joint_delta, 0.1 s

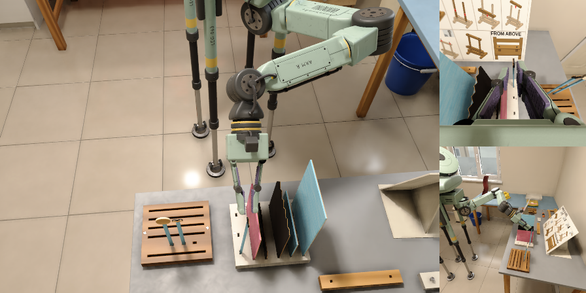R joints -27 109 83 111 121 70 -78, 798 -298 206, 76 -27 -59, -30 -95 5, 15. Torso joints 555. Base. Camera 1125 -472 924, -55 19 -81, 35 94 -1

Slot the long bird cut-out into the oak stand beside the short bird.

R526487525466521498490500 B500500500
